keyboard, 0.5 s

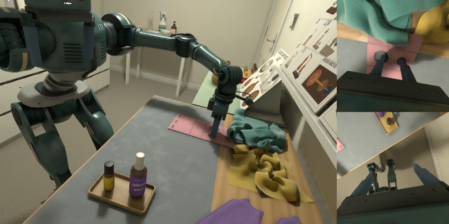R -208 136 457, 0 100 0, -56 0 -83, 110. L 226 392 645, 0 100 0, -33 0 -94, 41. Base. Camera 412, 6 47 88, 99 -14 0

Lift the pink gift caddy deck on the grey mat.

L> f10
